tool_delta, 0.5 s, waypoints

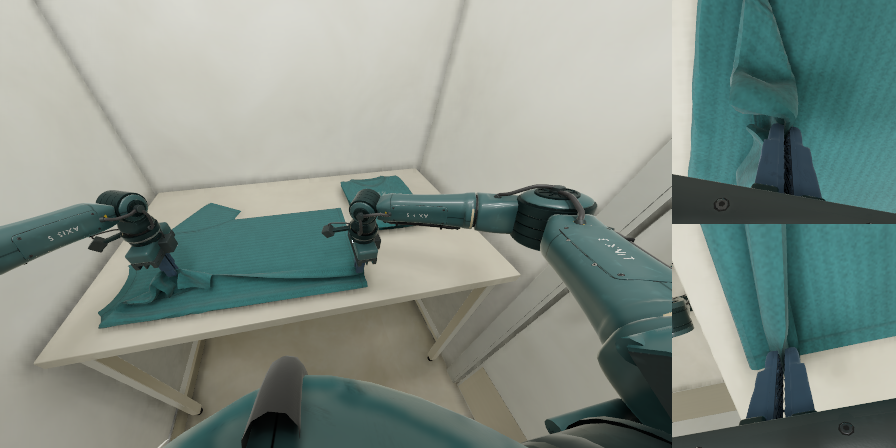R 64 499 395, -1 100 0, -18 0 98, 4. L -434 480 368, 0 100 0, -18 0 98, 3. Base. Head -11 41. Camera 549, 0 65 76, 100 0 0

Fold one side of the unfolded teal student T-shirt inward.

R500503512500500500497 L499508528499500500497
